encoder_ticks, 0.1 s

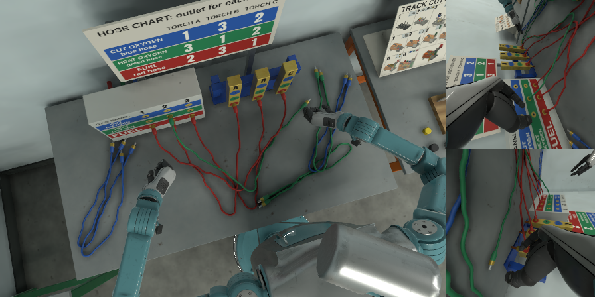R joints 41 51 -49 112 43 -42 -43, 540 -194 93, 71 -14 -69, 17 99 -3, 34, tips 15 13 124, 15 80 125, 6 44 74. L joints 98 98 -87 126 86 -43 -45, 448 402 255, 57 30 -77, -47 88 0, 10, tips 15 -29 124, 15 -64 126, 7 -43 74. Torso joints 349. Base. Camera 268 243 1274, 18 -5 -98, -27 -96 0
2512,2626,1485,3326,2542,1570,1556,34,15,13,124,15,80,125,6,44,74,3167,3166,1057,3478,3024,1559,1534,10,15,-29,124,15,-64,126,7,-43,74,349,0,0,2048

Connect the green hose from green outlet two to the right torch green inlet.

2466,2478,1527,3350,2252,1385,1789,21,15,23,124,15,68,125,6,43,74,3167,3166,1057,3477,3025,1559,1533,10,15,-29,124,15,-64,126,7,-43,74,349,0,0,2048
